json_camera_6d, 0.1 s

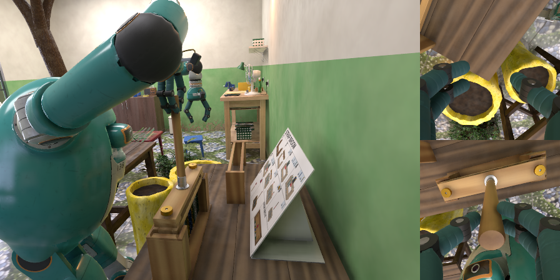R -93 -89 655, 6 96 28, -33 28 -90, 19, tips 0 -19 146, 12 16 147, -12 18 147. L -55 -99 1152, 6 96 27, -93 15 -34, 45, tips 0 32 145, 12 -30 147, -12 -31 147. Base. Camera 504, -6 -96 -28
{"right": {"position": [-0.093, -0.089, 0.655], "rotation": [0.941, 0.036, -0.336, -0.333, 0.282, -0.900], "gripper": 0.019, "thumb": [0.000, -0.019, 0.146], "index": [0.012, 0.016, 0.147], "middle": [-0.012, 0.018, 0.147]}, "left": {"position": [-0.055, -0.099, 1.152], "rotation": [0.369, 0.231, -0.900, -0.927, 0.155, -0.340], "gripper": 0.045, "thumb": [0.000, 0.032, 0.145], "index": [0.012, -0.030, 0.147], "middle": [-0.012, -0.031, 0.147]}, "base": [0.000, 0.000, 0.000]}

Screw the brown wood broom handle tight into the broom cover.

{"right": {"position": [-0.093, -0.089, 0.656], "rotation": [0.941, 0.036, -0.337, -0.333, 0.282, -0.900], "gripper": 0.000, "thumb": [0.000, -0.003, 0.140], "index": [0.012, 0.008, 0.143], "middle": [-0.012, 0.006, 0.143]}, "left": {"position": [-0.055, -0.099, 1.153], "rotation": [0.369, 0.231, -0.900, -0.927, 0.155, -0.340], "gripper": 0.045, "thumb": [0.000, 0.032, 0.145], "index": [0.012, -0.031, 0.147], "middle": [-0.012, -0.031, 0.147]}, "base": [0.000, 0.000, 0.000]}
